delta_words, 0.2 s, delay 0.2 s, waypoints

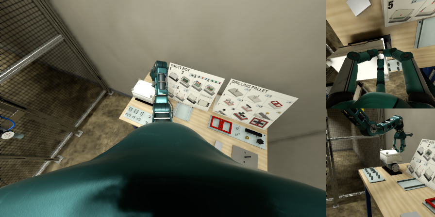R -45 675 547, -1 100 -2, 42 -1 -91, 15, tips 0 -16 152, 13 8 151, -14 8 151. Base. Camera 853, 0 89 45, 100 0 0

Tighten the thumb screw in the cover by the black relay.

R near 1 tipaway 1 ccw 19 open 6t500497500i503502501m497502500 B500500499
